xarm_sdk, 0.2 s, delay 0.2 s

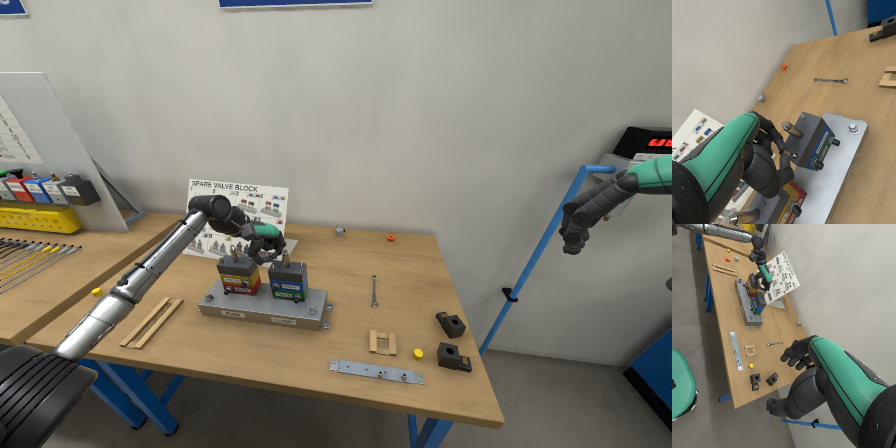R 269 -331 445, -1 0 -100, 87 50 -1, 62, tips 15 8 124, 21 85 125, 4 85 125, -13 85 122, -28 88 109. L 621 104 188, 0 0 -100, -68 73 0, 0, tips 18 -35 106, 19 -56 108, 7 -45 63, -10 -43 56, -22 -42 51. Base. Camera 114 -11 601, 85 -10 -52, -11 -99 1
right.set_servo_cartesian([269.0, -331.0, 444.7, -179.7, -0.3, 120.0])
right.set_gripper_position(547)
right.move_thumb(14.8, 8.3, 124.5)
right.move_index(21.4, 85.0, 125.4)
right.move_middle(4.0, 85.1, 125.2)
right.move_ring(-12.5, 85.5, 121.7)
right.move_little(-27.9, 87.7, 109.4)
left.set_servo_cartesian([621.2, 104.2, 188.3, 179.9, -0.2, -136.9])
left.set_gripper_position(3)
left.move_thumb(17.5, -34.9, 106.2)
left.move_index(18.6, -55.6, 108.2)
left.move_middle(6.6, -44.8, 62.6)
left.move_ring(-9.7, -43.2, 55.7)
left.move_little(-21.8, -41.7, 50.8)
base.move(0.0, 0.0, 0.0)

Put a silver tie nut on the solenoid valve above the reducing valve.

right.set_servo_cartesian([268.9, -330.9, 444.7, -179.7, -0.3, 120.0])
right.set_gripper_position(550)
right.move_thumb(14.7, 8.4, 124.5)
right.move_index(21.4, 85.3, 125.4)
right.move_middle(4.0, 85.3, 125.2)
right.move_ring(-12.5, 85.6, 121.7)
left.set_servo_cartesian([620.7, 101.8, 177.4, 182.3, -0.8, -137.0])
left.set_gripper_position(0)
left.move_thumb(18.3, -39.9, 104.2)
left.move_index(19.6, -49.5, 104.9)
left.move_middle(6.6, -44.8, 62.5)
left.move_ring(-9.8, -43.4, 55.6)
left.move_little(-21.4, -41.7, 50.8)
base.move(0.0, -0.1, 0.0)
